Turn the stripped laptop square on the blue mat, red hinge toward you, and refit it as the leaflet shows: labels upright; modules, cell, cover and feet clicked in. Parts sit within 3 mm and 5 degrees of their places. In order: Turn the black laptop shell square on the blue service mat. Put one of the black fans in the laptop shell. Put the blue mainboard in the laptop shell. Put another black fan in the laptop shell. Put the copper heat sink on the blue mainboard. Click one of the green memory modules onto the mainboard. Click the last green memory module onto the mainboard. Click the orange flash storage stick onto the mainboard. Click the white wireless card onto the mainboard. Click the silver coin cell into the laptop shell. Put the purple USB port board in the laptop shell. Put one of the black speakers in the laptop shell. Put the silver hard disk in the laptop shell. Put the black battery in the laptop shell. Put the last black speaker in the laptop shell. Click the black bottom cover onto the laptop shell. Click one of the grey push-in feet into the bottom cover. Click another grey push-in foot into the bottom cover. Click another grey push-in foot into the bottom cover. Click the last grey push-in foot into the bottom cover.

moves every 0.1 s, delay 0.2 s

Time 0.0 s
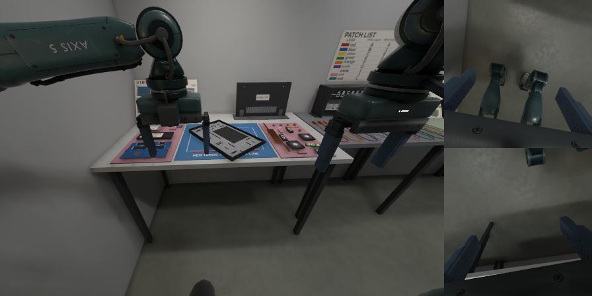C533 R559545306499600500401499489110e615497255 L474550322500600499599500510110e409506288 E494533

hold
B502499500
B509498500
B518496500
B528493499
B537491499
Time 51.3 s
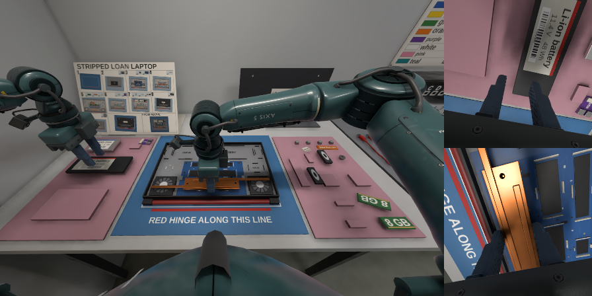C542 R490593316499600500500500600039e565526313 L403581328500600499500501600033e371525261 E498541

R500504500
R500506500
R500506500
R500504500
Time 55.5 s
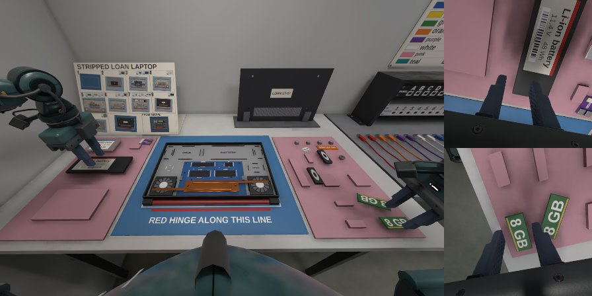C542 R604588291499600501504499600038e631547222 L403581328500600499500501600033e371525261 E498541

R500520498500496500500
R500515499
R500509500
hold
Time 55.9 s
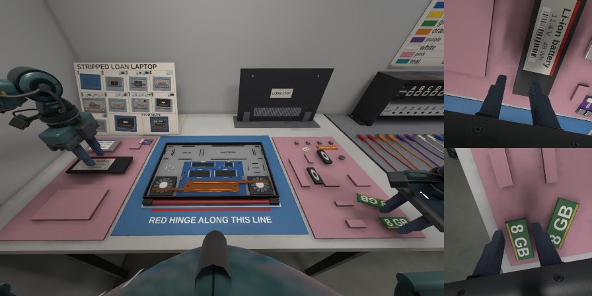C542 R604595290499600500500500600038e631546220 L403581328500600499500501600033e371525261 E498541

hold
R500500500
hold
hold
R500500500500500500462
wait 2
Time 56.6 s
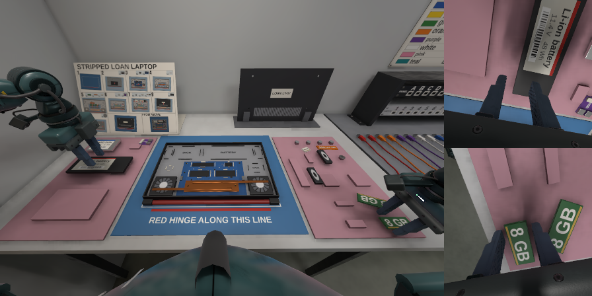C542 R604597290499600501500499600038e631546220 L403581328500600499500501600033e371525261 E498541

hold
hold
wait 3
R498487501e500503505
R492475503e502502510
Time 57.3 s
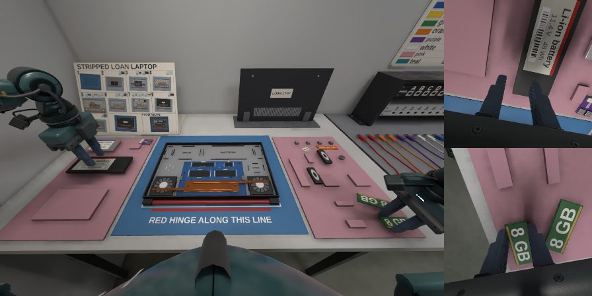C542 R604597290499600501500499600027e631546220 L403581328500600499500501600033e371525261 E498541

R473478508e505494525
R454488514e507486542
R444495517
R441498518
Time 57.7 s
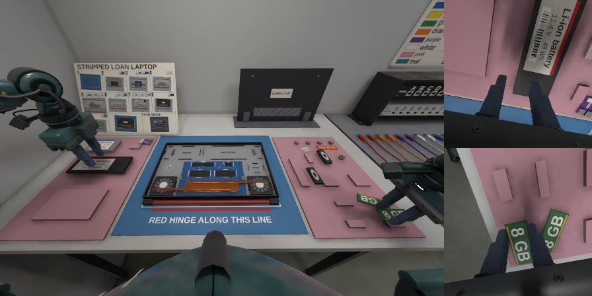C542 R593589293500600501500499600027e633544230 L403581328500600499500501600033e371525262 E498541

R440500518
R440501518e485478569
R440501518e476477570
R441500519
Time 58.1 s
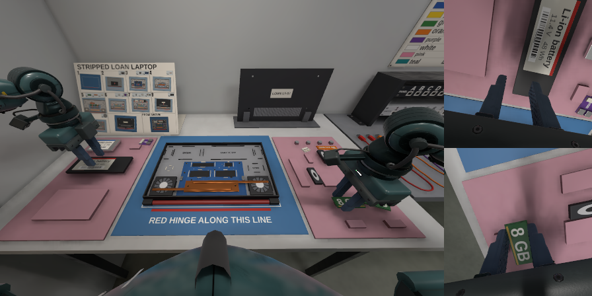C542 R568588301500600500499500600027e630535259 L403581328500600499500501600033e371525262 E498541

R440500519
R440500519
R440500518e450488553
R440500519e448488546
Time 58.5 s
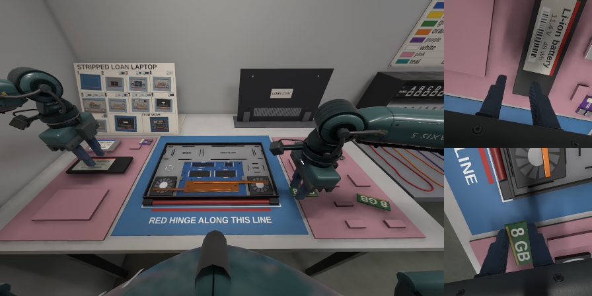C542 R545588308500600500499500600027e619529281 L403581328500600499500501600033e371525261 E498541

R439500519
R440500519
R440500519
R440500520
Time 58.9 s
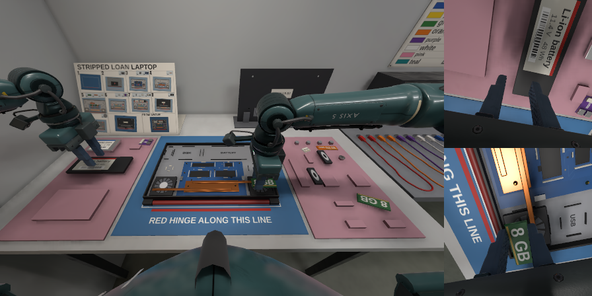C542 R520588315500600499499501600027e597525301 L403581328500600499500501600033e371525261 E498541

R440500520
R440500520
R441500519
R446502517
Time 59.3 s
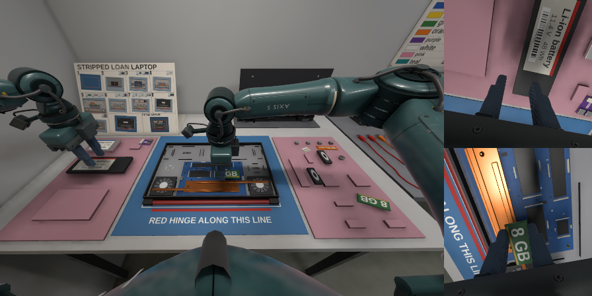C542 R491588324500600499500501600027e565526313 L403581328500600499500501600033e371525261 E498541

R463510512
R481516508
R495513504
R499506502
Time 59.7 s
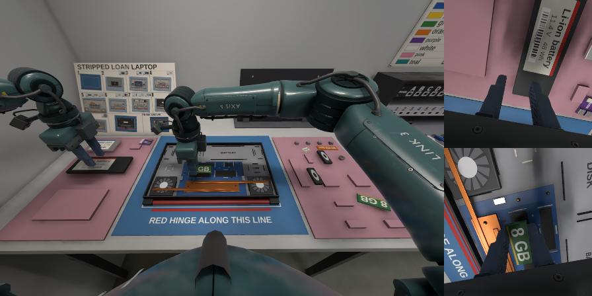C542 R475591328500600499500501600027e550528314 L403581328500600499500501600033e371525262 E498541

R500501501
hold
hold
hold
R500502500
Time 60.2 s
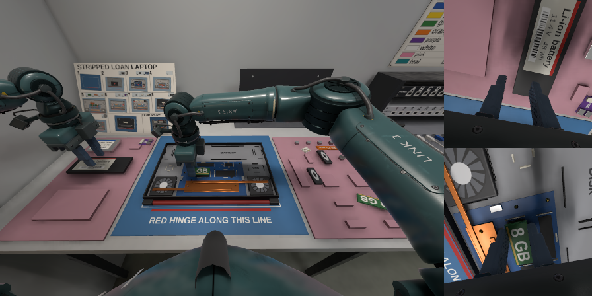C542 R475593329499600500500500600027e548530314 L403581328500600499500501600033e371525261 E498541

R500504500
R500506500
R500507500
R500507500500501500500
R500506500
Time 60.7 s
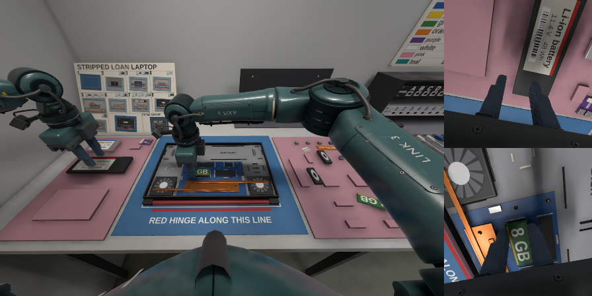C542 R475595329499600500500500600027e548531314 L403581328500600499500501600033e371525261 E498541

R500507500
R500509500
R500510500
hold
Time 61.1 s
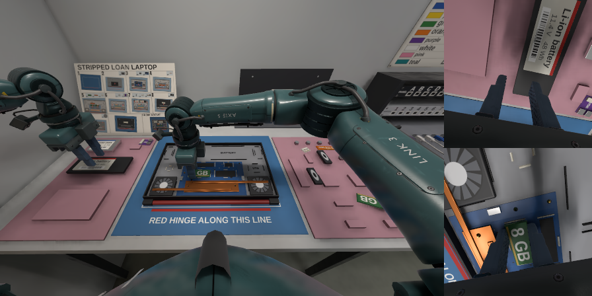C541 R475596329499600500500500600027e548532314 L403581329500600499500501600033e371525262 E498541

hold
R500505500e499499500
R500501500500500500510
R500500500500500500505
hold
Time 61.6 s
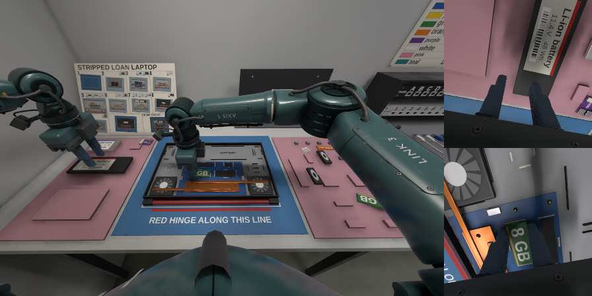C541 R475596329499600500501500600027e548531314 L403581328500600499500501600033e371525262 E498541

hold
hold
hold
hold
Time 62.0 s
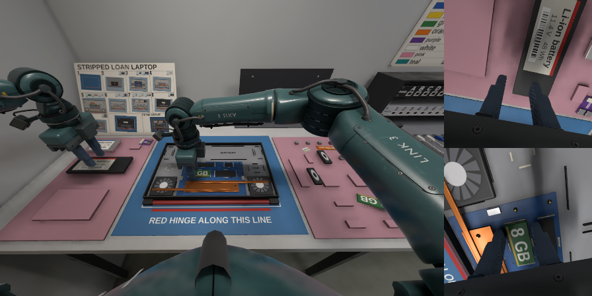C542 R475596329499600500501500600037e548531314 L403581328500600499500501600033e371525261 E498541

hold
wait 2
R502486500
R506473499
R523472496500502499500
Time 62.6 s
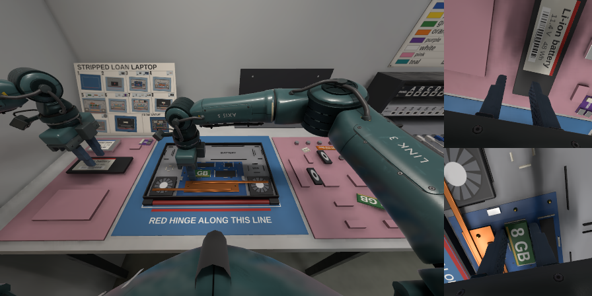C542 R475596329499600500501500600032e548530314 L403581328500600499500501600033e371525261 E498541

R541481493500505498500
R554491491500507498500
R561499490500507497503
R563503489500507496500
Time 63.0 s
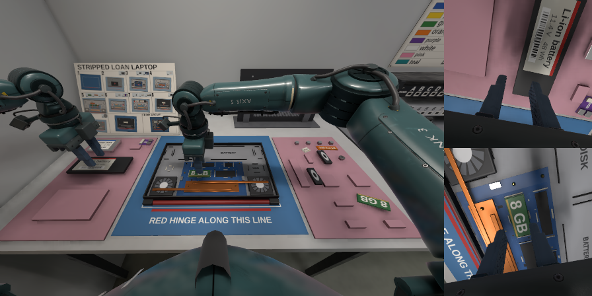C542 R484586327500600500504500600032e557525313 L403581328500600499500501600033e371525261 E498541

R564503488500508496500e555494483
R564503488501508497500
R563503489500507497500 L500500500
R563503489500507497500
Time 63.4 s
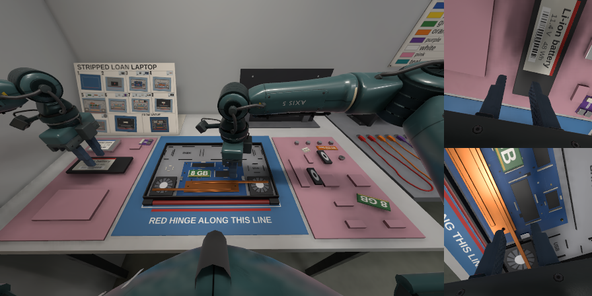C542 R510586323504600501515499599035e581523308 L403581328501600499500501600033e371525261 E498541

R564503489500508496500
R564503488500508496500
R563503489500507496503
R563503489500507497500e542509452
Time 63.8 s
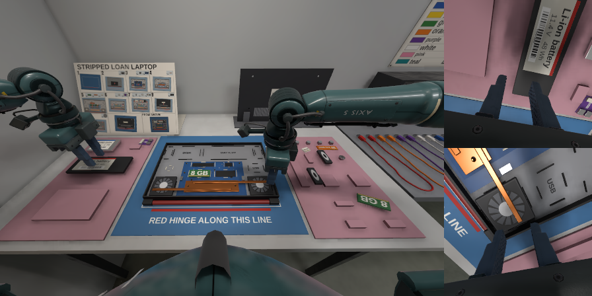C542 R537587318508600501525497597035e604524296 L403581328501600499500501600033e371525261 E498541

R564503489500508497500e537511449
R564502488501508496500e532515447
R564502488501507496500e527517445
R563503489500507496500
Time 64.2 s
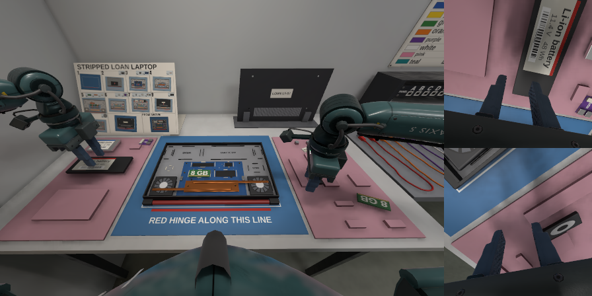C542 R564588314512599501536495593038e622528276 L403581328501600499500501600033e371525262 E498541

R559503490500507497500
R548502492500506497500
R534501494500504498500
R518501497500502498500
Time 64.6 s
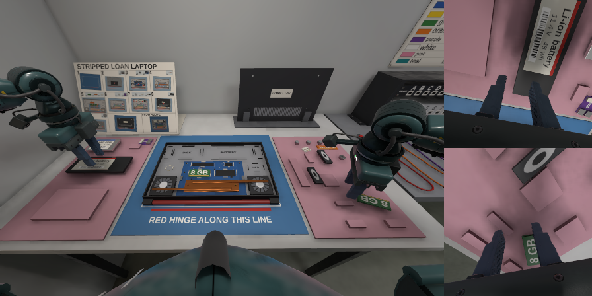C542 R593589308517599500546492588038e632538249 L403581328501600499500501600033e371525261 E498541

R507501499
hold
hold
R502509501
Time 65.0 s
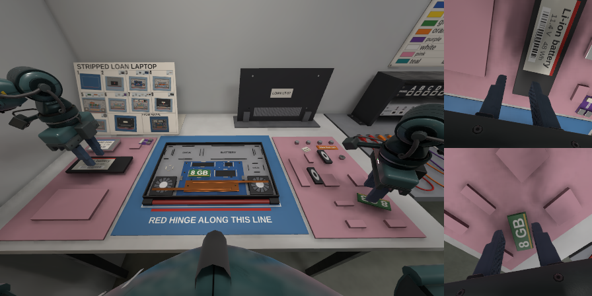C542 R599590307518598500548491587038e633539246 L403581328500600499500501600033e371525261 E498541

R504517501501499500500
R504519500
R503515500
R501509501
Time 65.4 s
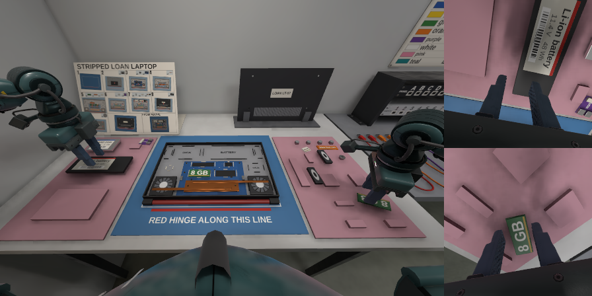C542 R600593307519598500548491587038e633540245 L403581328500600499500501600033e371525261 E498541

hold
R500500500
R500500500
R500500500
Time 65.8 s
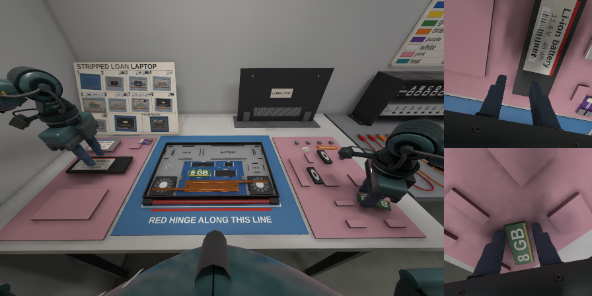C542 R601597307519598501548490587038e633540245 L403581328500600499500501600033e371525261 E498541

hold
R500500500500500500462
hold
hold
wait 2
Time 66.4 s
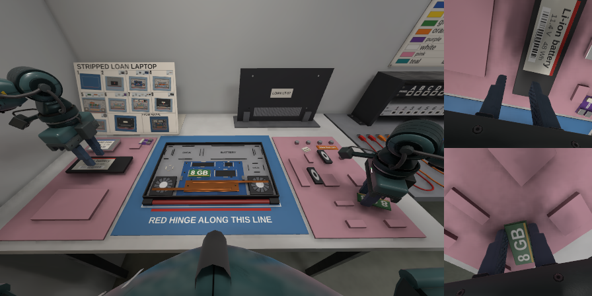C542 R601597307519598501548490587028e633540245 L403581328500600499500501600033e371525261 E498541

hold
R498486500500502500500
R493474501500506500500
R480477504500516500500
R466488507500527500500
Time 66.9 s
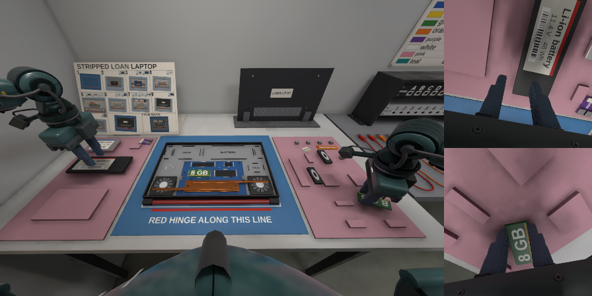C542 R601595307519598501549490587027e633540245 L403581328500600499500501600033e371525261 E498541

R458495509500533500500e489479544
R456498509500535500500e485480545
R457499509500535500500
R456501508500535500500
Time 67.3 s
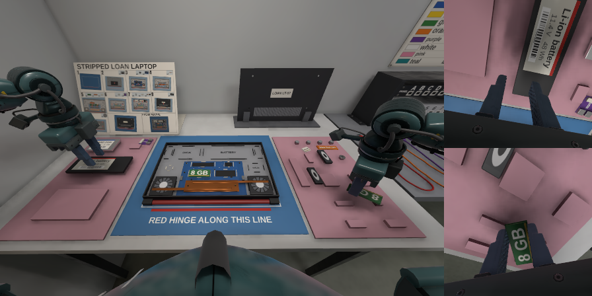C542 R586589310517598493579490561027e628532263 L403581328500600499500501600033e371525261 E498541

R456500509500535500500
R456499509500535501500
R456499509501535501500
R456500509501535500500
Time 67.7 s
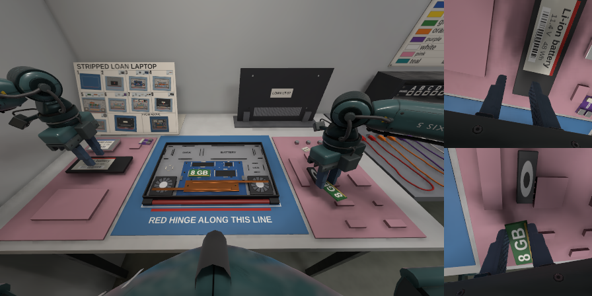C542 R569588314513598485597490520027e622528276 L403581328500600499500501600033e371525262 E498541

R456500510502535500500e475491527
R456500511504535499500
R457499511506535498500
R457500511506535498500
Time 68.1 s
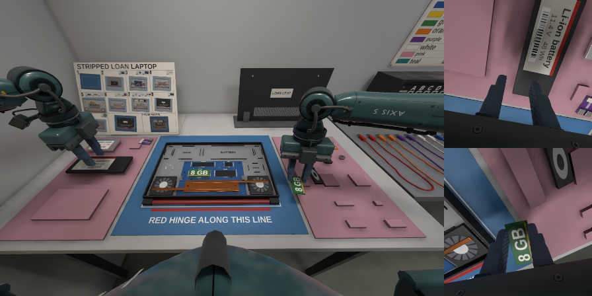C542 R550588317504598482595490469027e612525289 L403581328500600499500501600033e371525261 E498541

R457500512505534499500
R458500512505534499500
R458499512505534498500
R458499512506535498500e462487517
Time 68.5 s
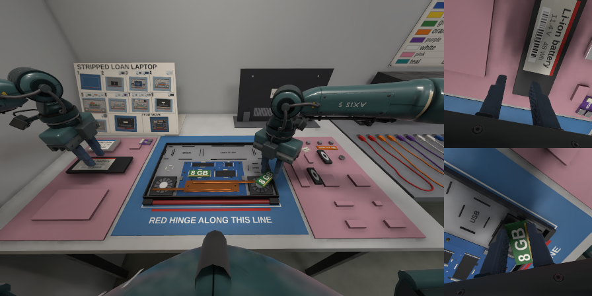C542 R532588322499599488567492426027e600522298 L403581328500600499500501600033e371525262 E498541

R458500511506535498500
R461501510505532499500
R474509507503522499500
R487516504502511500500
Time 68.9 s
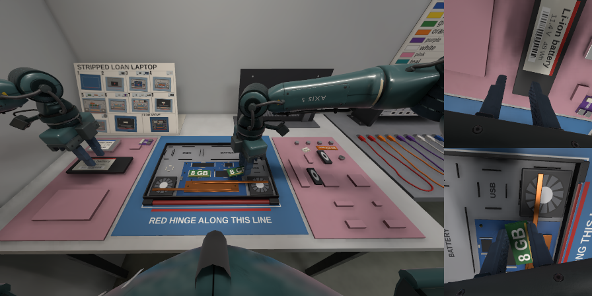C542 R513589327499600496522497402027e584518306 L403581328500600499500501600033e371525262 E498541

R495513502501504500500
R499506501
hold
hold
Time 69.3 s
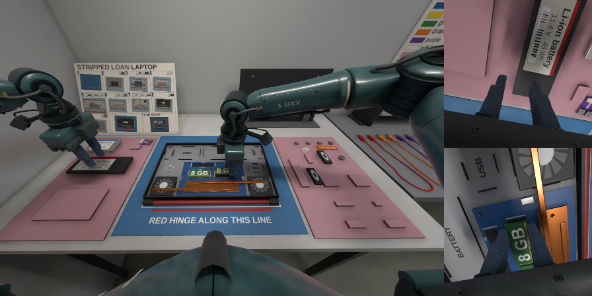C542 R506593329499600500501500400027e576519309 L403581328500600499500501600033e371525261 E498541

hold
hold
R500501499500501500500
R500503499
R500506500
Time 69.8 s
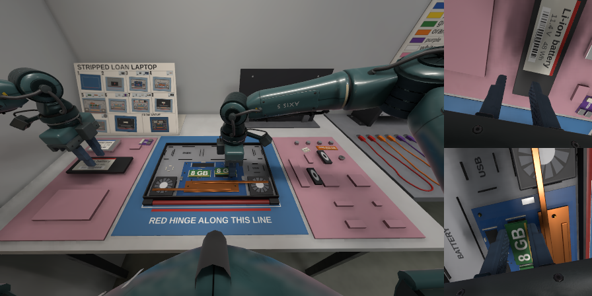C542 R506594329499600500500500400027e576519309 L403581328500600499500501600033e371525262 E498541

R500507500
R500507500
R500506500
R500508500
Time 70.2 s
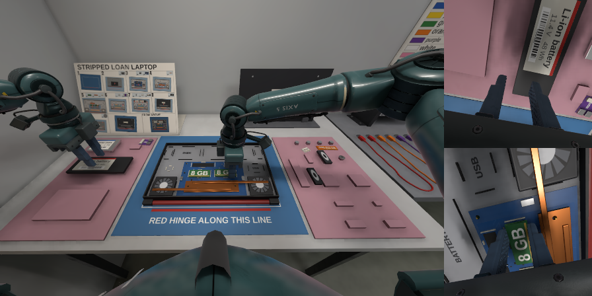C542 R506596329499600500500500400027e575520309 L403581328500600499500501600033e371525261 E498541

R500510500
R500510500500500500500
hold
hold
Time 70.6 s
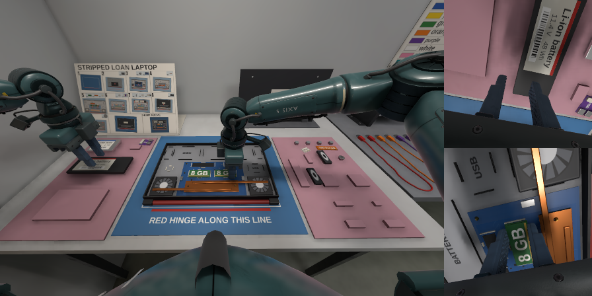C541 R506597330499600500500500400027e575521310 L403581329500600499500501600033e371525262 E498541

R500505500
R500501500499500500510
R500500500500500500505
hold
hold
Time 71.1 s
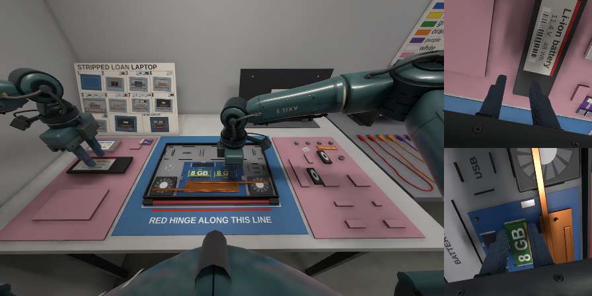C542 R506596329499600500500500400031e576520309 L403582328500600499500501600033e371525262 E498541

hold
hold
R501484501500499501500
R507471502500497500507
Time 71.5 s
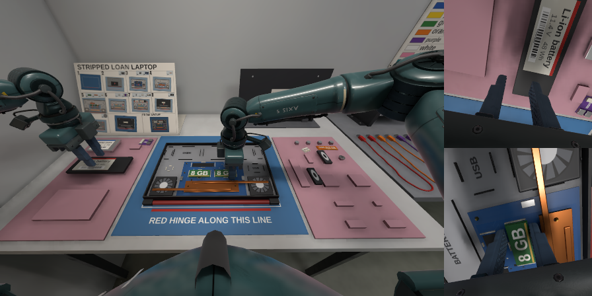C542 R506596329499600500500500400032e576520309 L403581328500600499500501600033e371525261 E498541

R525472508500489500500
R543484515499480500513
R556494520499475500500
R561500521500473500508
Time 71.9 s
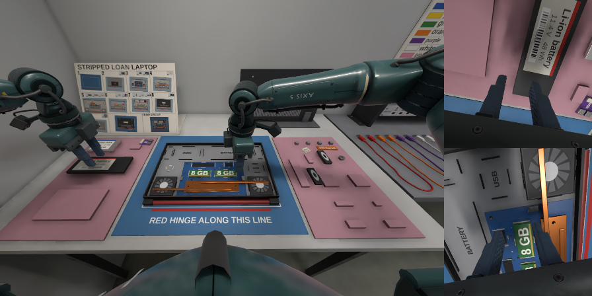C541 R513587332499600500511501401043e581517307 L403581328501600499500501600033e371525262 E498541

R563503522500472499500e539509479
R563504522500472499508e534509479
R562504522501472499500e529510480
R564504522500471500508e526512481
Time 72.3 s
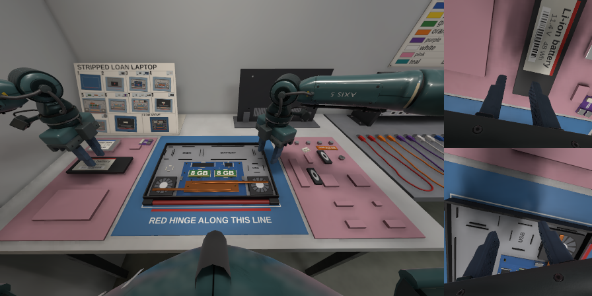C542 R539587341499600500548500412059e598521299 L403581328500600499500501600033e371525261 E498541

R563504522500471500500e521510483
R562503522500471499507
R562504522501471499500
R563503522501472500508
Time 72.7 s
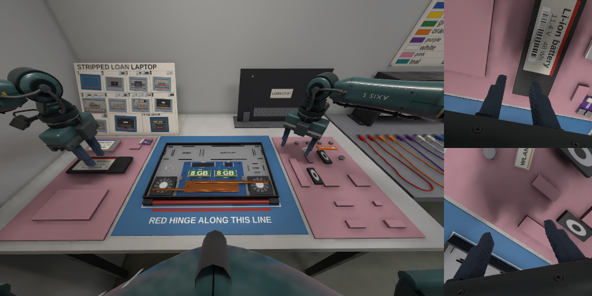C542 R566588350498600500580501440075e610525291 L403581328500600499500501600033e371525261 E498541

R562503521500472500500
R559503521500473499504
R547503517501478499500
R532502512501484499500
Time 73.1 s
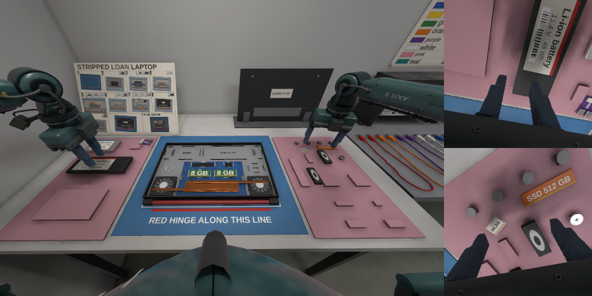C542 R593589360499600500597501477089e614529287 L403581328500600499500501600033e371525261 E498541

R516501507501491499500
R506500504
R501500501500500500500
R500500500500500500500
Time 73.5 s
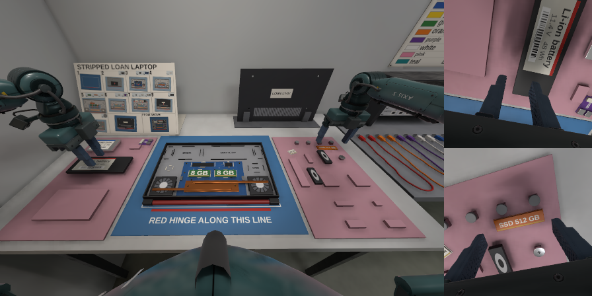C542 R605590364499600501600501496089e613531289 L403581328500600499500501600033e371525261 E498541

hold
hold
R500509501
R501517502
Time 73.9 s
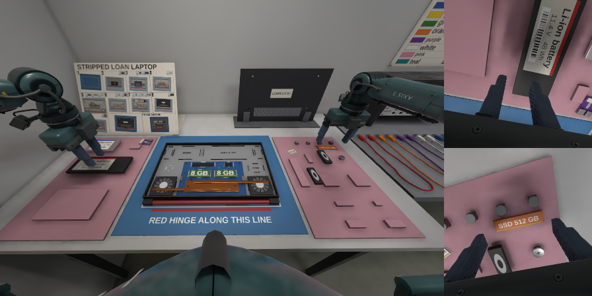C542 R605590364499600501600501497089e613531289 L403581328500600499500501600033e371525261 E498541

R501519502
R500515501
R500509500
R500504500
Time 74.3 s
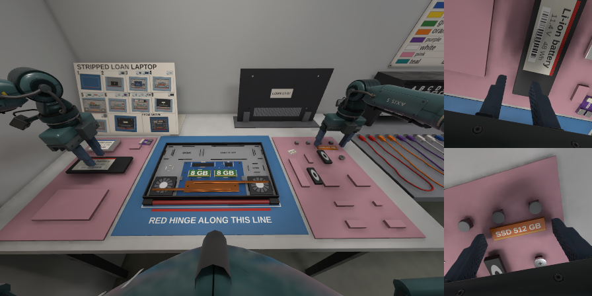C542 R605597365499600501600501496089e612533290 L403581328500600499500501600033e371525261 E498541

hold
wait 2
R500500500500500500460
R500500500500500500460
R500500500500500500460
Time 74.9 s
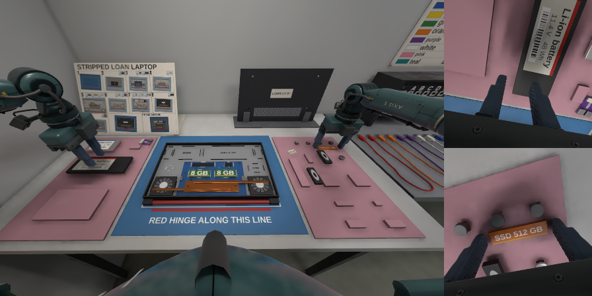C542 R605598365499600501600501496089e612534290 L403581328500600499500501600033e371525262 E498541

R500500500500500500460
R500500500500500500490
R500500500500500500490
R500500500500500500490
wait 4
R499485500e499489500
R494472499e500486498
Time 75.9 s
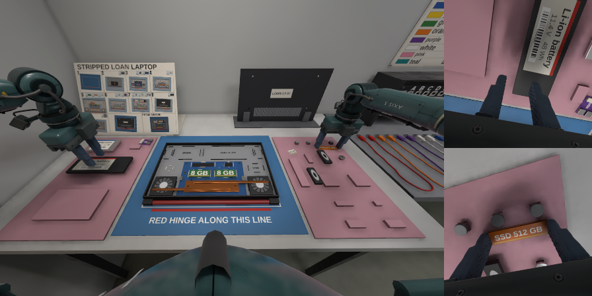C542 R605598365499600501600501496077e612534290 L403581328500600499500501600033e371525261 E498541

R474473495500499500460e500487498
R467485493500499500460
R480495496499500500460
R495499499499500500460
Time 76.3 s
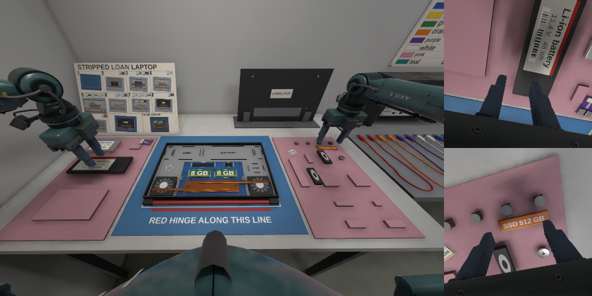C542 R598589363499600501600501497059e612529289 L403581328500600499500501600033e371525262 E498541

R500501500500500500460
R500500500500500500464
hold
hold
